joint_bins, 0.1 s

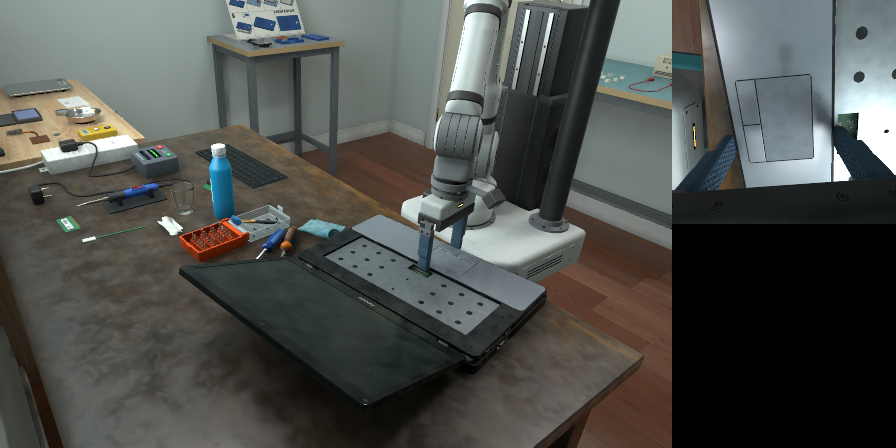R joints -35 2 139 -1 39 -66, 316 181 36, 1 0 -100, 98 20 1, 96. Torso joints 305. Base. Camera 945 730 546, -50 -71 -49, -82 57 2

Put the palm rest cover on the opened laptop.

129 129 127 128 128 127 200 128 128 128 128
